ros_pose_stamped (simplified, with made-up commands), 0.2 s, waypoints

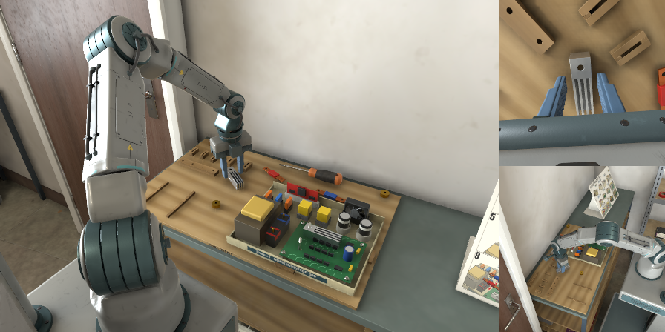R 565 176 40, 0 0 -100, 85 -52 0, 38. Base. Camera -158 -390 702, 67 47 -57, 56 -83 -2
pose: {position: {x: 0.5649, y: 0.1760, z: 0.0403}, orientation: {x: -0.872, y: -0.489, z: -0.002, w: 0.000}}
gripper: {position: 0.0384}
base: {forward: 0.0000, left: 0.0000, turn_left: 0.000}

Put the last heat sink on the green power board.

pose: {position: {x: 0.5640, y: 0.1766, z: 0.0322}, orientation: {x: -0.872, y: -0.489, z: -0.003, w: 0.000}}
